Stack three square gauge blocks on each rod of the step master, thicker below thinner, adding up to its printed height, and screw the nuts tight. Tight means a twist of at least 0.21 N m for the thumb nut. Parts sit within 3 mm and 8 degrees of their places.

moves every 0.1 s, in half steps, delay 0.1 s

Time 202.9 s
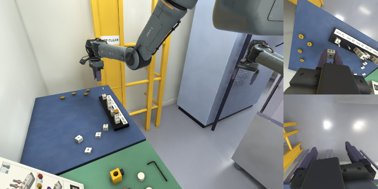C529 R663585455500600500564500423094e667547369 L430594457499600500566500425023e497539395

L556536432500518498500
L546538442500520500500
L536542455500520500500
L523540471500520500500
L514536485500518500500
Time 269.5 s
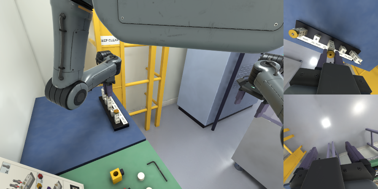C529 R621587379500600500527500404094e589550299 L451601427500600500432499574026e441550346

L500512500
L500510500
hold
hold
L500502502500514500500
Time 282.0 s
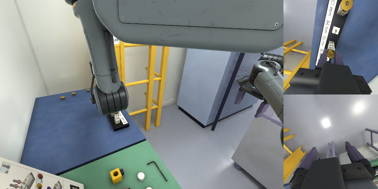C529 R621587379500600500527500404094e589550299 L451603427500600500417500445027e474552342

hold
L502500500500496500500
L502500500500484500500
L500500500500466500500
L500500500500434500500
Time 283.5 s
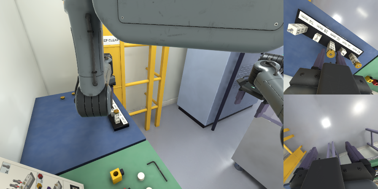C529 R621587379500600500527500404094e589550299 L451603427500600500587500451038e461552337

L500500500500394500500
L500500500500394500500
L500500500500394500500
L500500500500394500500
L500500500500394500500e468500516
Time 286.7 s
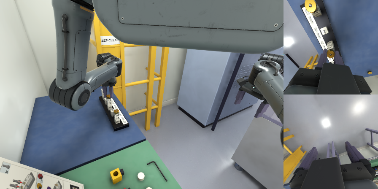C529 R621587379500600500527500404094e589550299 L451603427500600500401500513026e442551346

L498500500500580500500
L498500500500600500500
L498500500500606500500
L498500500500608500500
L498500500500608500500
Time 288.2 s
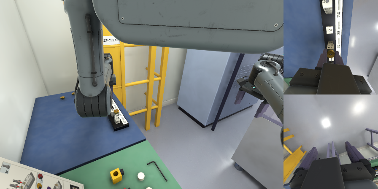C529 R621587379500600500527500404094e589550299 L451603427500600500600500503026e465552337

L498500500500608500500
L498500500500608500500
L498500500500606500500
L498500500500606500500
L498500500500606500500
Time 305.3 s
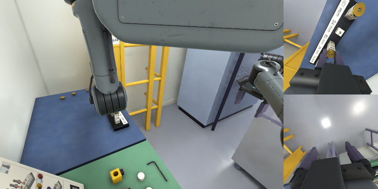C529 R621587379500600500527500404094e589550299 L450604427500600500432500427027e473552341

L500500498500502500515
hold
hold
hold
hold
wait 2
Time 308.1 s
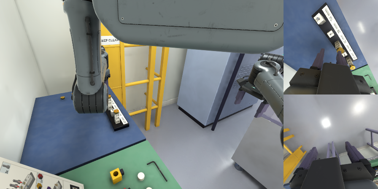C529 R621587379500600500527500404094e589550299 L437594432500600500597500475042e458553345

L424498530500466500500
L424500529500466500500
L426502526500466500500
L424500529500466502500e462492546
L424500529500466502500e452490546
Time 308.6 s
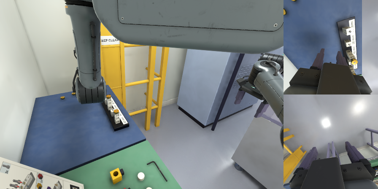C529 R621587379500600500527500404094e589550299 L416594440501600500600500509042e452553359

L424502529500466502500e456488549
L426502528500466500500e463486552
L426500528500466500500
L424500529500466502500
L424502529500466502500
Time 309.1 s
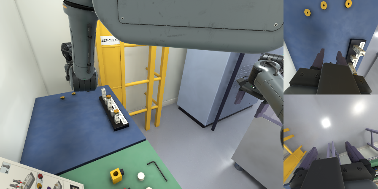C529 R621587379500600500527500404094e589550299 L395595448500600500591500541042e442549374

L424502529500466502500
L426500530500466500500
L426500528500466500500
L424502529500468502500
L426506528500468502500
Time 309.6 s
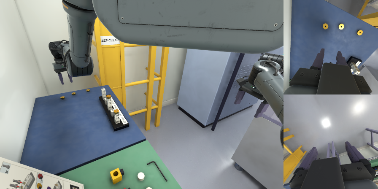C529 R621587379500600500527500404094e589550299 L374596456501600499573500568042e432539391

L430508527500466502500
L441512523500466502500
L456518516500466502500
L474520511502474502500
L489516506502488502500
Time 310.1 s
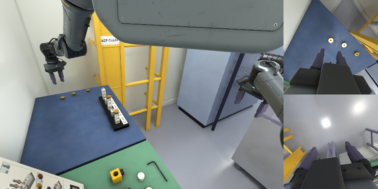C529 R621587380500600500527500404094e589550299 L360600461500600500549500587042e424525404

L498512500500496500500
L500506500
hold
hold
hold
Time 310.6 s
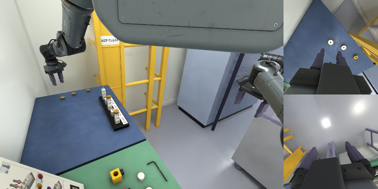C529 R621587379500600500527500404094e589550299 L359601461500600500547500588042e423523405

R500504500 L502504500
R500516500e500516500 L500516500e502514502
R500532500e500534500 L500532500e500532502
R500544498e498542500 L500544500e500540502
R500550500e496542499 L500552500e498538502
R500548500e498542500 L500548500e500538502
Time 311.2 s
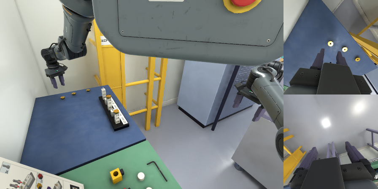C529 R621596379500600500527500404094e588559299 L360609461500600500547500588042e423531406

R500542500e500542500 L500542500e500542500
R500540500e500540500 L500540500e500542500
R500538500e500540500 L500538498e502542500
R500528500e506540499 L498528500e504544497
R500512500e508524499
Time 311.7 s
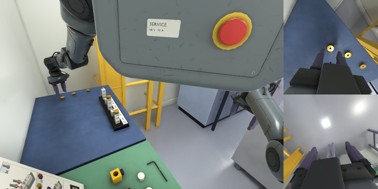C529 R621607379500600500527500404094e588570299 L360621461500600500547500588042e423543405

hold
hold
hold
hold
L502512498
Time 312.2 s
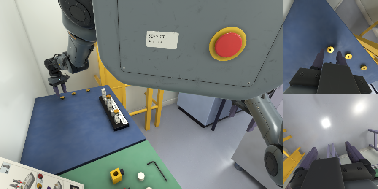C529 R621608379500600500527500404094e589571299 L359622461500600500547500588042e423544405

L500524498
L502530500
L500530500
L500524500
L500514500
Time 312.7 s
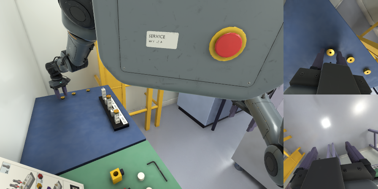C529 R621608379500600500527500404094e589571299 L359628461500600500547500588042e421541406

hold
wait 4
L500500500500500500460
L500500500500500500460
L500500500500500500460
hold
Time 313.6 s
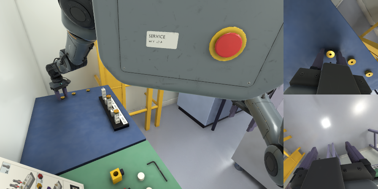C529 R621608379500600500527500404094e589571299 L360629461500600500547500588042e421541406

hold
L500500500500500500469
hold
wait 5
L500496500
L500486500
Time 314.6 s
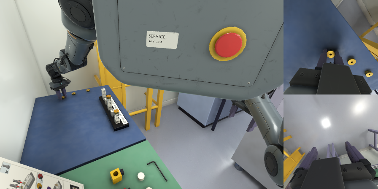C529 R621608379500600500527500404094e589571299 L360629461500600500547500588026e421541406

L500476500
L500470500
L500474500
L500482500
L500490500
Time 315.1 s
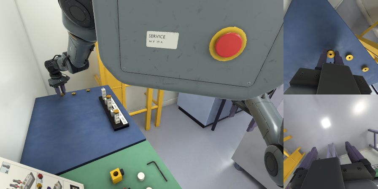C529 R621608379500600500527500404094e589571299 L359623461500600500547500588026e423544405

L500496500
hold
hold
R500496500 L500494500e500494502
R500484500e500482500 L500482500e502482502
R500468500e500468500 L500468502e502468500
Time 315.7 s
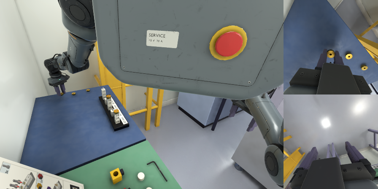C529 R621606379500600500527500404094e589569299 L360620461500600500547500588026e423542405

R500454500e502460500 L500456500e502462500
R500450500e504460499 L500450500e502462498
R500454500e504460501 L500454500e502462498
R498460500e500460500 L500460500e500460500
R498462500e498460500 L500462500e500460500
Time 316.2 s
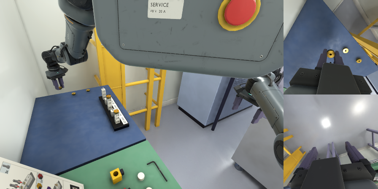C529 R621593379500600500527500404094e590558299 L360608461500600500548500588026e423532405

R500470500e494460501 L500468500e500458502
R500486500e492472501 L500484500e498468502
R500498500 Le500488502
hold
hold
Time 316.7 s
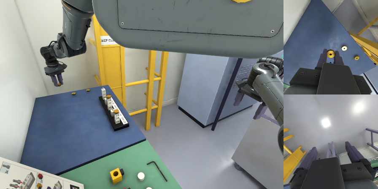C529 R621590379500600500527500404094e589552299 L360604461500600500547500588026e423525405

hold
L510498500500484500500
L526496497500470500500
L548494497500466500500
L568492495498464500500
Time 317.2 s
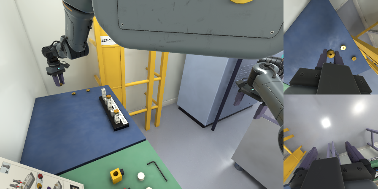C529 R621589379500600500527500404094e589552299 L365603461500600501531499595026e428530404

L584492494498464500500
L593490495500464500500
L597488494500464500500
L597488496500464498500e519532458
L595490496500466498500e506532448
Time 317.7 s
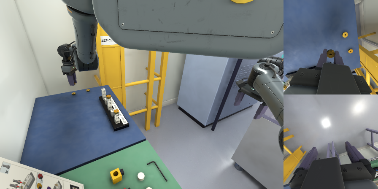C529 R621589379500600500527500404094e589552299 L391599460499600501496499600026e439541395

L595490494498466498500e498530443
L599490494498464498500e496526444
L596490492500464498500e499520451
L594492492500464498500e504518458
L588494494500464498500e510516466
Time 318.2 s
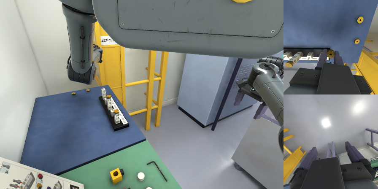C529 R621589379500600500527500404094e589552299 L417597458499600500463500593026e439548381

L579498495500466500500e512512475
L565502498500466500500e512508486
L550508497500464500500e515506491
L534514498500466500500e519506494
L518514499500480498500e518506499
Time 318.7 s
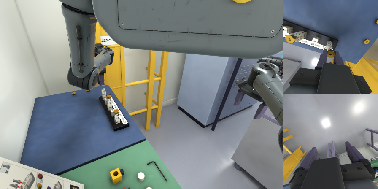C529 R621589379500600500527500404094e589552299 L434598457499600500434500575026e442550377

L506512501
hold
L500502500
hold
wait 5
L500504500
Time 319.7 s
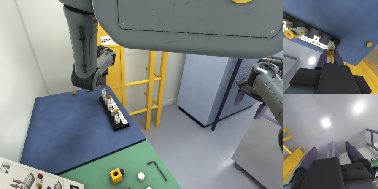C529 R621589379500600500527500404094e589552299 L435600457500600500432500574026e444551377

L500508500
L500510502
L500510500
L500510500500500502500
L500498500500500500500
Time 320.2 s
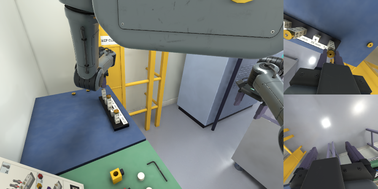C529 R621589379500600500527500404094e589552299 L435603457500600500432500574026e447551377

hold
hold
hold
hold
hold
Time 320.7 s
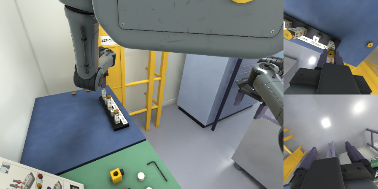C529 R621589379500600500527500404094e589552299 L435602457500600500432500574026e446551377

hold
L500502500500500502500
L500506500
L500508500
L500506500
L500506500
L500506500
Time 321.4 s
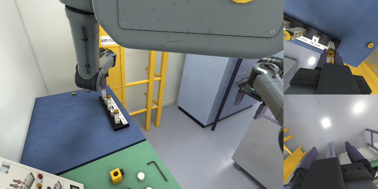C529 R621589379500600500527500404094e589552299 L435603457500600500432500574026e448551377

L500506502
L500506502
L498506500
L498506500
hold
L500504500
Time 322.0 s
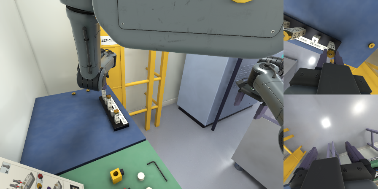C529 R621589379500600500527500404094e589552299 L435604457500600500432500574026e449551377

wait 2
L500504498
hold
L500506498
hold
L500506500
L498506500
L500506500
L502504500
hold
L502506498
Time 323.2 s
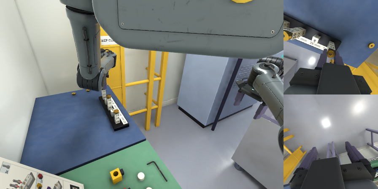C529 R621589379500600500527500404094e589552299 L435604457500600500432500574026e449551377

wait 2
L501506496
L499506496
L497506496
hold
L498506498
L496506499
L496506501
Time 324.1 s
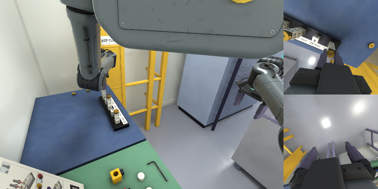C529 R621589379500600500527500404094e589552299 L435604457500600500432500574026e449551377

hold
L496506503
L497504505
L499504504
hold
L501504506
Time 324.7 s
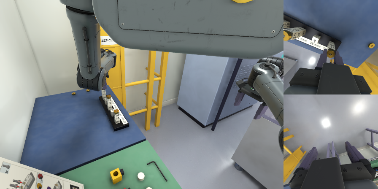C529 R621589379500600500527500404094e589552299 L435604457500600499432500574026e449551377

L503502506
L503502504502500500500
L505502503
L507502503
L506504501
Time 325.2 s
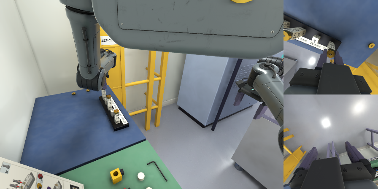C529 R620590379500600500527500404094e589552299 L435604457500600499432500574026e449551377

hold
L508504499
L507506497
L505506495
hold
L505506493
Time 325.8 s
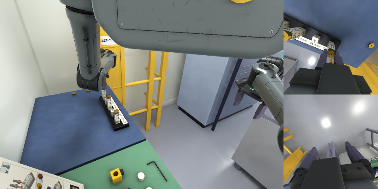C529 R621589380500600500527500404094e589552299 L435604457500600500432500574026e449551377

L502508491
L500508492
hold
L498510490
L497510493
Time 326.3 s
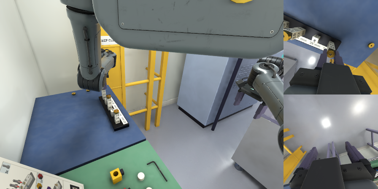C529 R621589380500600500527500404094e589552299 L435604457500600501432499574026e450552376

L495508493
L493508493
L491508496
L491508498
L489508498
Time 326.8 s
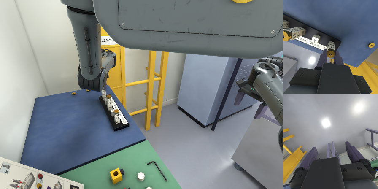C529 R621589380500600500527500404094e589552299 L435604457501600501432500574026e450551377

L488506500
L488506502
L491504504
L494504503
L496502501
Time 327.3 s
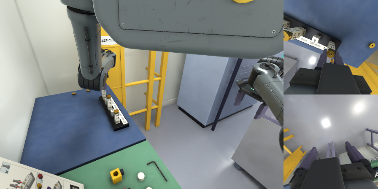C529 R621589379500600500527500404094e589552299 L435605457501600500432501574026e449551377

L500502498
L502504498
L503504495500502502500
hold
L503506495
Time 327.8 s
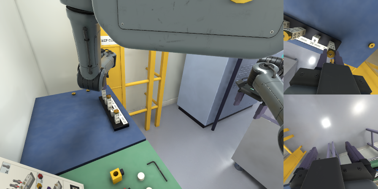C529 R621589380500600500527500404094e589552299 L435605457500600500433500574026e449552377

L504508497
hold
L506508497
L507508497
L509506496
L511506496
L513508495
